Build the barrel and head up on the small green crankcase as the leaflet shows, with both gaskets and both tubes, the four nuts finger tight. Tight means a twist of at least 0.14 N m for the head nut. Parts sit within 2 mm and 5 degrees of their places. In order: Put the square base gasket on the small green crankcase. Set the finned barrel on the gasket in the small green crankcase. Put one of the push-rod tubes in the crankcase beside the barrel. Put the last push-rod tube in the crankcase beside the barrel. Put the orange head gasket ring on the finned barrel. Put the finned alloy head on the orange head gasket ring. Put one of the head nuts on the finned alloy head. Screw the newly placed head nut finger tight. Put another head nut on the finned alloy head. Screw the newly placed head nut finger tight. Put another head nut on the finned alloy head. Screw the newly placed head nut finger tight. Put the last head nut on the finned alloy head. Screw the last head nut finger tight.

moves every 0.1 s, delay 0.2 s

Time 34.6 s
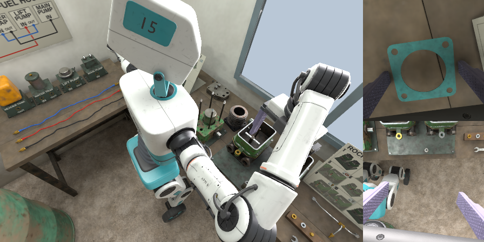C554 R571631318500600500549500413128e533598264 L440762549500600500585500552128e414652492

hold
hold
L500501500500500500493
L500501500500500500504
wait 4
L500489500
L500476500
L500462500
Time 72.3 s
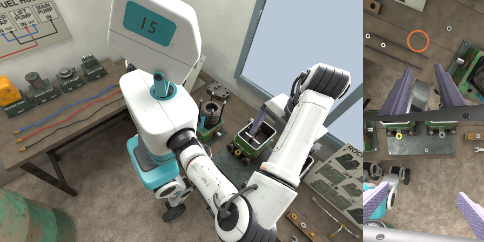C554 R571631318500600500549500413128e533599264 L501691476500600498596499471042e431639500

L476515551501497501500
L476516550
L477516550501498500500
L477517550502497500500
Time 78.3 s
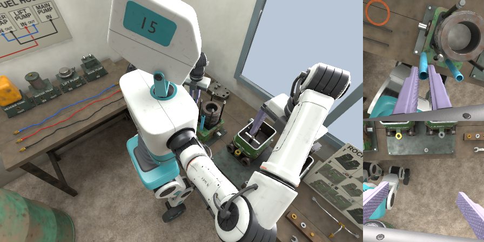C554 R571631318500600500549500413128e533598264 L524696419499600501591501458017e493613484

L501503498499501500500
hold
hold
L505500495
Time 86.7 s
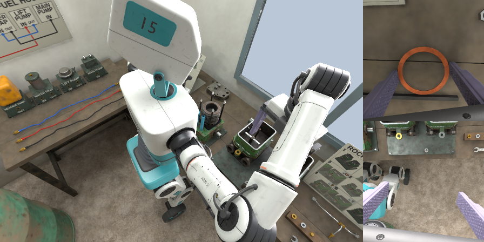C554 R571631318500600500549500413128e533599264 L504758476500600500576500435095e444652503

L509451489500503501500
L512452486
L515453482500502501500
L517454480499503500500
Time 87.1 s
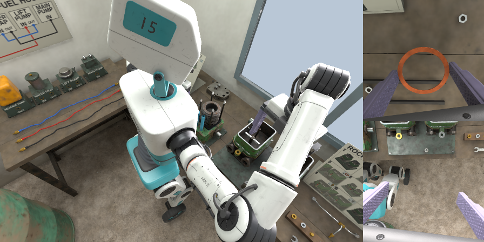C554 R571631318500600500549500413128e533598264 L507739473500600500574500433095e443646503

L518455479e524479500
L519456477500502500500e528478500
L520458476500502500500e531479498
L521460474499502500500e535477494
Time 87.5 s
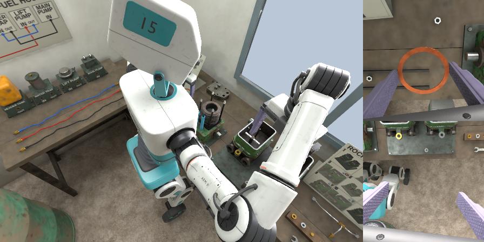C554 R571631318500600500549500413128e533599264 L515716463500600500572500430095e453638503

L522461474499502500500
L523461473500503500500
L523462472
L524463471500502500500
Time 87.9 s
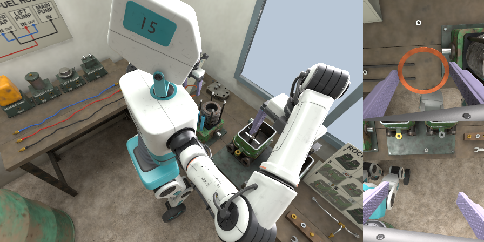C554 R571631318500600500549500413128e533598264 L524699451500600500569500428095e468628500

L525465471499502500500
L525467470499502500500e532476478
L527470468500502500500
L529476466500502499500
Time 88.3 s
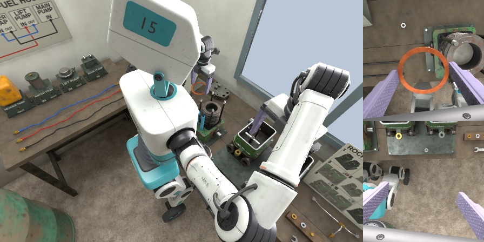C554 R571631318500600500549500413128e533598264 L535683438499600500567500426095e483618492

L527496467499502499500
L524518472499502499500
L515537483500502500500e522511490
L506546493e513516499
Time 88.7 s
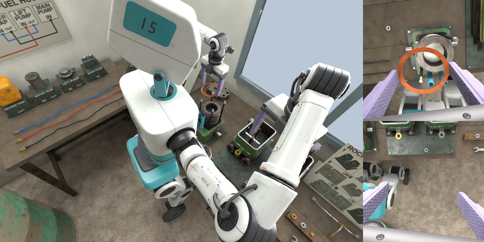C554 R571631318500600500549500413128e533598264 L545679425500600500565500424095e498615481

L501545499500501499500e507518504
L500539501
L500529501
L500519500
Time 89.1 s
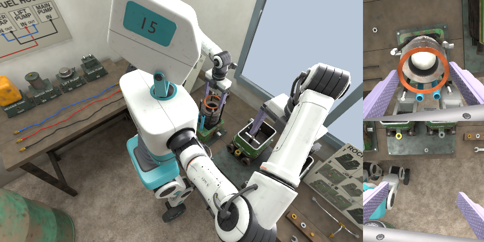C554 R571631318500600500549500413128e533599264 L548697422500600500564501423095e503622481

L499509500
L500503500
hold
L500500500
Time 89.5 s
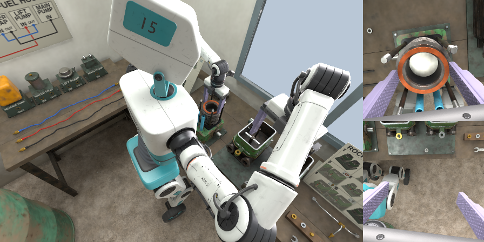C554 R571631318500600500549500413128e533599264 L548705422500600500564500423095e504624482

L500500500499500500500
L500501500498500501500
L500503500498500503500
L501504501498500503500
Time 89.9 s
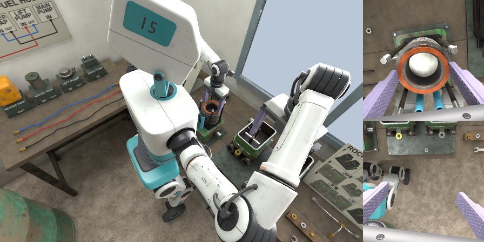C554 R571631318500600500549500413128e533599264 L548705422499600498564500423095e504625482

L500505500
L500503500
hold
hold
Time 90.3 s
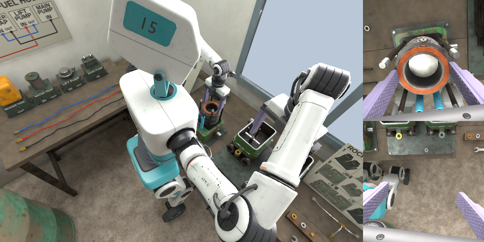C554 R571631318500600500549500413128e533598264 L548706422497600497564500423095e504626482

L500502500500500500515
hold
hold
hold
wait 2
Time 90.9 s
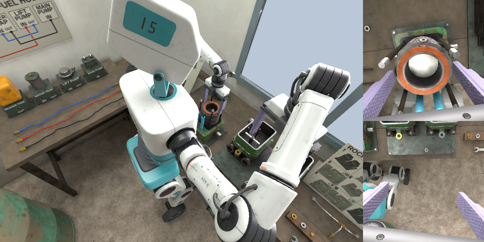C554 R571631318500600500549500413128e533599264 L548707422497600497564500423110e504627482

L500488500
L500474500
L500464500
L500459502500499500500e492479497
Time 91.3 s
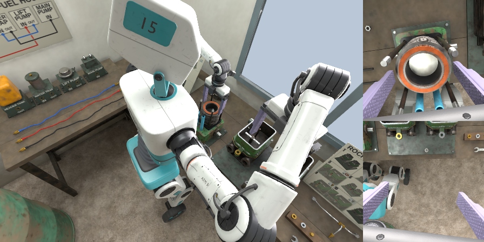C554 R571631318500600500549500413128e533599264 L548701422497600497564500423110e503624482

L503459507500494500500
L505464515501488499518
L509483528501483500500
L512503537500481500500
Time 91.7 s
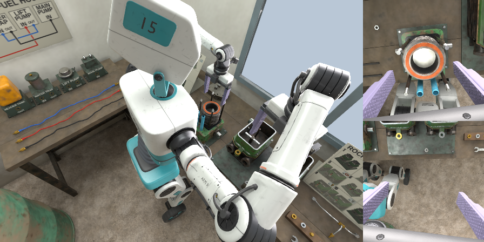C554 R571631318500600500549500413128e533599264 L550683427499600498573500431110e499616482

L514517541500481500500
L514523540501481500500
L512526538501481500500
L512527536501481499500e494510508
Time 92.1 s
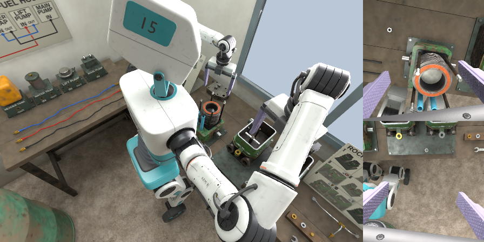C554 R571631318500600500549500413128e533599264 L556690445498600498590500455128e494620487

L512528536501481499500
L512528535501481499500
L512529535501481500500
L511530535501481500500
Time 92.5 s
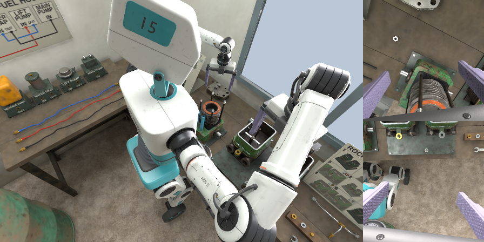C554 R571631318500600500549500413128e533599264 L560701458500600498598500480128e493626490

L511530534502481499500
L511530534502481499500
L511530534501481500500
L512530534501482500500
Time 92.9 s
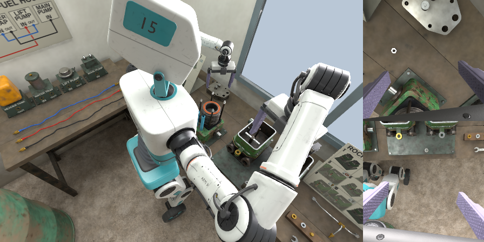C554 R571631318500600500549500413128e533599264 L565714473500600499600500509128e494633492

L511531533501482500500
L511531533501481499500
L511531533500481499500
L511531531500482499500
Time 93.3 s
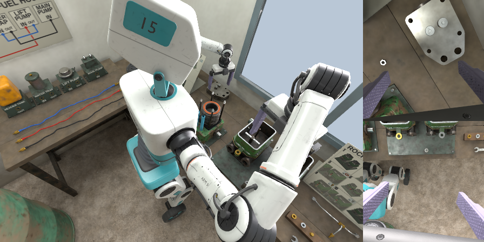C554 R571631318500600500549500413128e533599264 L570728488499600500593501537128e498642490

L510529527501484499500
L508525522501486499500
L506520515501489499500
L504515508501493500500
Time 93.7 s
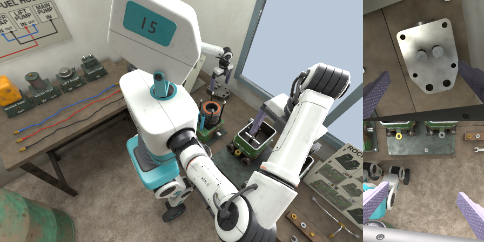C554 R571631318500600500549500413128e533599264 L574741500500600499581501559128e504652486

L502507504501497500500
L500502501
hold
hold
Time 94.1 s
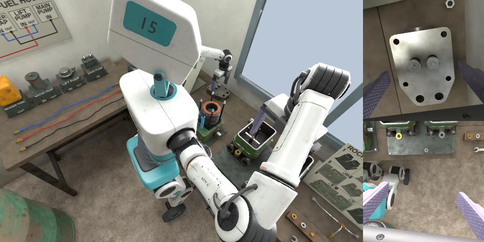C554 R571631318500600500549500413128e533599264 L575745503500600500577500564128e506655484

L502506500500499500500
L503513501
L502520500
L501524500
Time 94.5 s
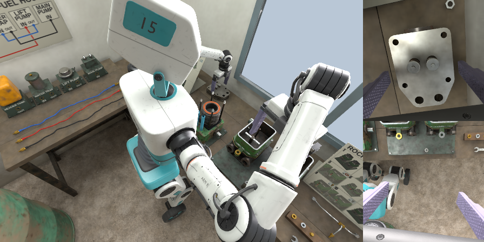C554 R571631318500600500549500413128e533599264 L576749503500600500576500565128e507657483

L500522500
L500516500
L501508500
L501503499
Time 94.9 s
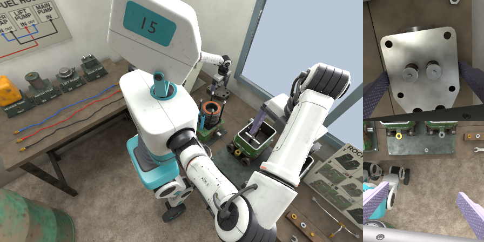C554 R571631318500600500549500413128e533599264 L575756503500600500576500565128e509663479

hold
hold
L499500501500500500460
L500500501500500500460
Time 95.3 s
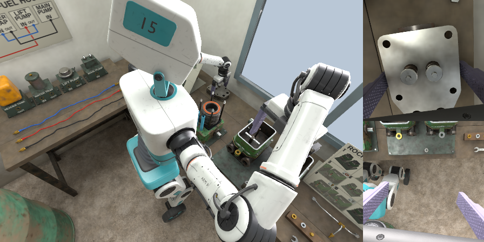C554 R571631318500600500549500413128e533599264 L576757503500600500576500565128e510663479

L500500500500500500460
L500500499
L500500500500500500460
L500500500500500500490
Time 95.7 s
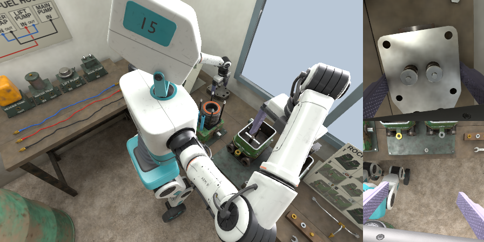C554 R571631318500600500549500413128e533599264 L576757503500600500576500565116e510664479

L500498500500500500490
L500496500500500500490
L500493500
L500491500
L501489501
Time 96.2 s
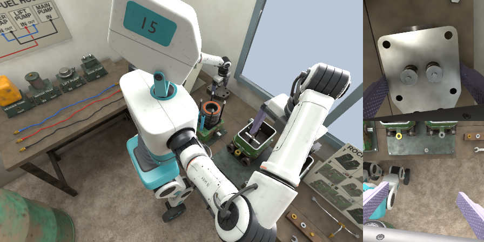C554 R572631318500600500549500413128e533599264 L575757503500600500576500564116e509663480

L501487501
L502487500
L501489499
L501486500
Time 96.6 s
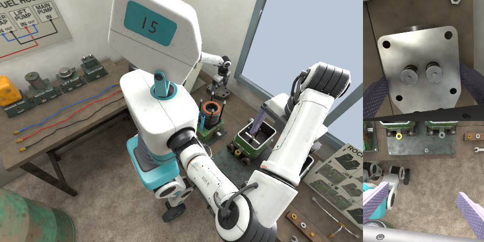C554 R572631319500600500549500413128e533598264 L575756503499600500576501565116e509662480

hold
hold
L500494499
hold
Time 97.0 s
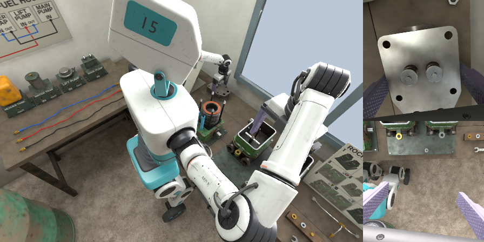C554 R572631319500600500549500413128e533598264 L576753503500600500576500565116e508661481

hold
hold
L500492500
hold
L499492500
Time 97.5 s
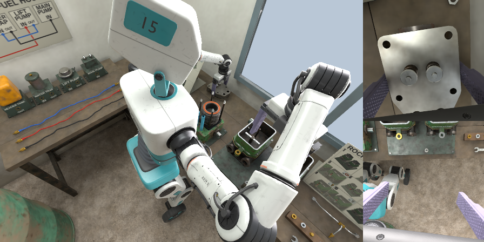C554 R572631319500600500549500413128e533598264 L576753503500600500576500565116e508661481

L499493499
hold
L501493499
L500488499500501500500
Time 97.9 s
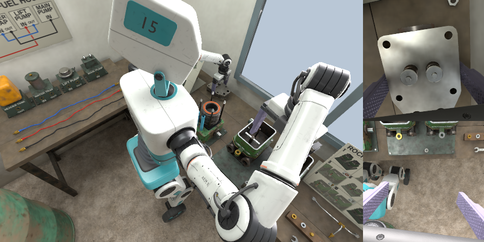C554 R572631319500600500549500413128e533599264 L575753503500600500576500565116e508660481

L500480499500503500500
L500470500500506499500
L501462500500509499500e494474509
L500453500501512500500
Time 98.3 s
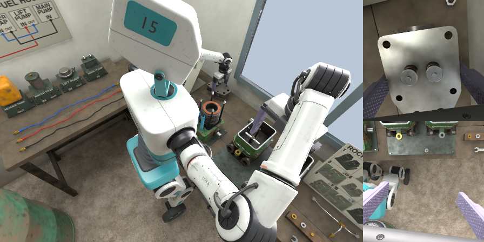C554 R572631319500600500549500413128e533599264 L575748503500600500579500561116e506657483

L500446500501514500500
L501441500500516500500
L501439499500517500500
L500438496500516499500
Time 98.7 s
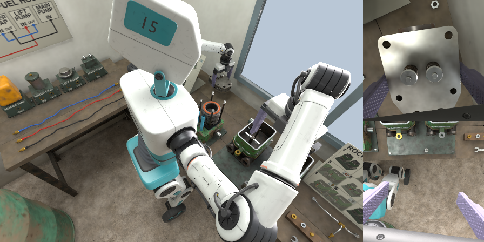C554 R572631319500600500549500413128e533598264 L575725503499600500592501539116e504645486

L497439493500516499500
L495441485500517500500
L492445477501517500500
L489451468500517500500
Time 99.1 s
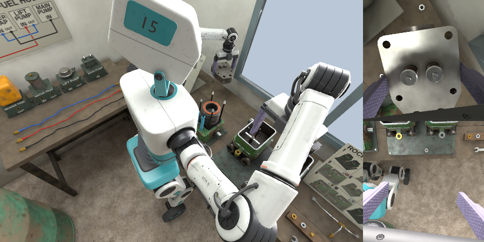C554 R572631319500600500549500413128e533598264 L574705500500600500598500518116e500634488

L486456462500517500500
L485462458500516499500e485478502
L484466455500516499500e487479500
L483472452499517500500e491484499
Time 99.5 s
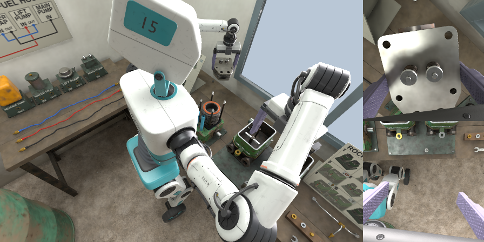C554 R572631319500600500549500413128e533598264 L568687482500600501599500489116e493624489

L482476451499517500500e494486498
L482479450500516500500e496487496
L482481449500516500500e499488494
L482483448499517500500e502488493
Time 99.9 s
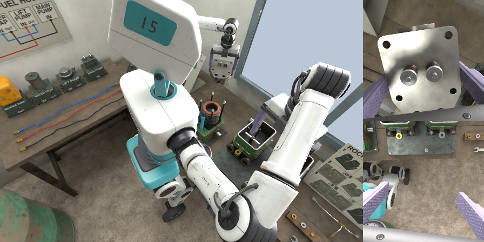C554 R572631319500600500549500413128e533599264 L560680461500600501593500464116e490618489

L481484449500517500500e504488492
L481487449500517500500e507489490
L482489449499516500500e510490488
L483493453499515501500e511491487
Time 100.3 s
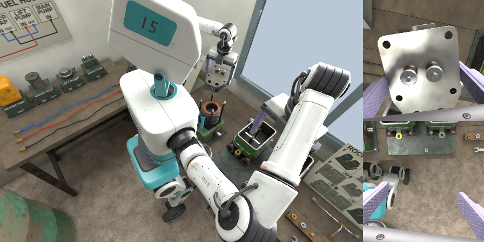C554 R572631318500600500549500413128e533598264 L553676442500600501582500443116e492614485

L485497459500513500500e511493487
L488502468500511500500e510496490
L492505476499509500500e509499493
L495507486499507500500e506502496
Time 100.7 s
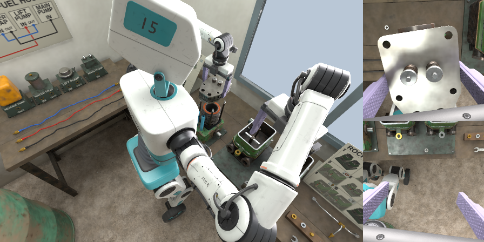C554 R572631318500600500549500413128e533599264 L546677424500600501569500428116e497611480

L498506493500504500500e504503499
L499501498500502500500e502501499
Le500499500
hold
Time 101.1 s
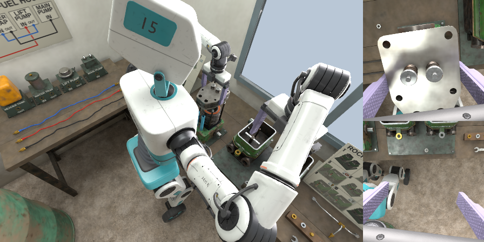C554 R572631318500600500549500413128e533598264 L545681420500600500563500423116e499613480

hold
L500495500
hold
L500496500
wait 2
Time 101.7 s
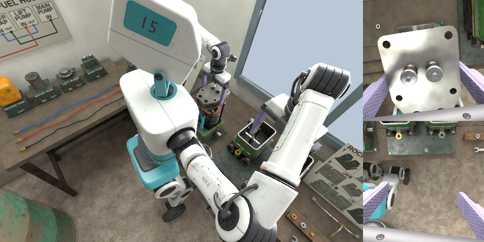C554 R572631318500600500549500413128e533598264 L545682420500600500563500423116e499613480

hold
L500499500
L500504499
L499507499500499500500e501502500
L499506499e501501499
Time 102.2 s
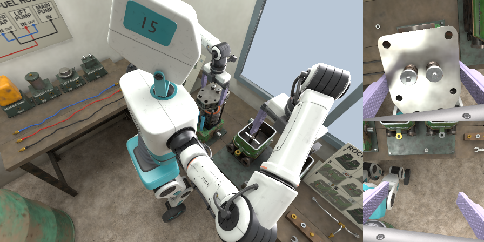C554 R572631318500600500549500413128e533598264 L545683420500600500563500423116e500614480

L499506500e501502500
L499507500e502503500
L499512500e503505500
L499515500e504507500
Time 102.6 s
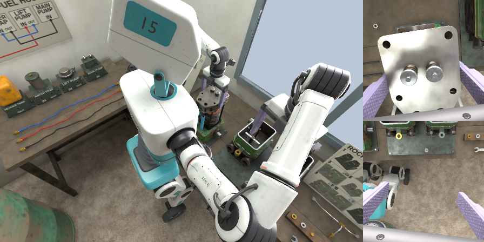C554 R572631318500600500549500413128e533598264 L545689420500600500564500423116e500616480

L500515500e504506500
L499511500e503504499
L499508500e502503499
L500505500e501502500
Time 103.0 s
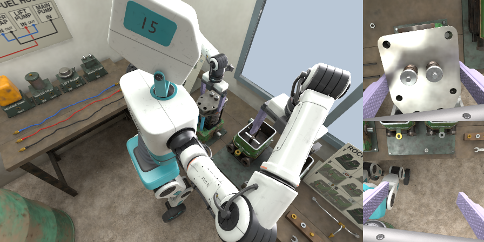C554 R572631318500600500549500413128e533598264 L545697420500600500564500423116e502620481

L500503500e501502500
L499502500e501502500
L499500500e501500499
Le500498499
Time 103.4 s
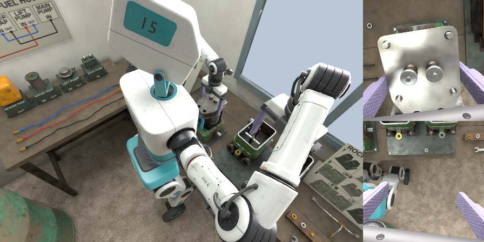C554 R572631318500600500549500413128e533599264 L545701420500600500564500423116e503622481

hold
hold
L499501500500500500515
hold
hold
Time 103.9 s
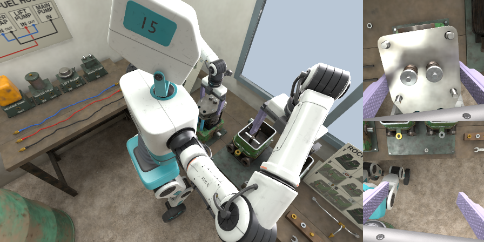C554 R572631318500600500549500413128e533598264 L545702420500600500564500423116e503621481

hold
hold
hold
hold
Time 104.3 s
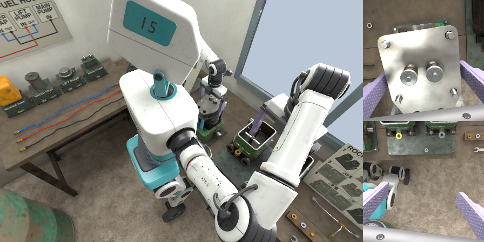C554 R571631318500600500549500413128e533599264 L545702420500600500564500423128e503621481

hold
L500488500
L500475500500499500500
L500466501500495500500
L498463504500491500500e488480499
L494465511500486500500e482481503
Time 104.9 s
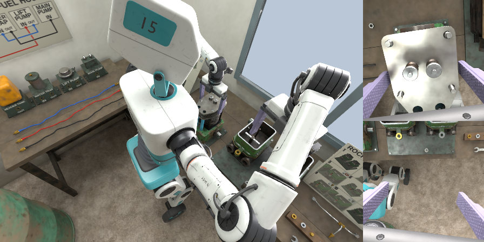C554 R571631318500600500549500413128e533599264 L545695420500600500565500424128e501618481

L490470519500483500500e476486509
L486481527500482500500e472493515
L483491532500481501500e469499519
L481499534500481501500e467503519
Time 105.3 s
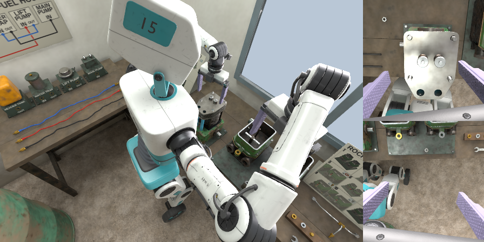C554 R571631318500600500549500413128e533599264 L542681426501600500580499440128e491611485

L481503534500481500460
L480507534500481500460
L480510533500481501460
L480512532501482501500
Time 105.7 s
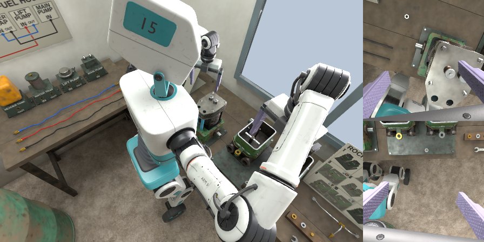C554 R571631318500600500549500413128e533599264 L532681442501600499595499469128e476615493

L480513531501482501460e467511512
L479514530501481500460
L478515529500481500460
L477516528500482501471
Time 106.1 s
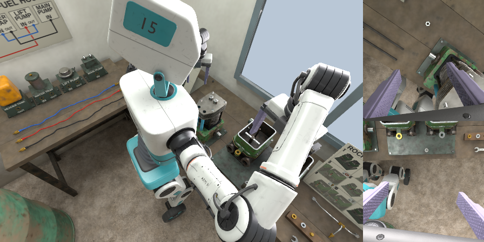C554 R571631318500600500549500413128e533599264 L524686455500600500600500494067e461621499

L477517527501482501500
L476517526501481500500
L476517526500481500500
L475518525500481501500
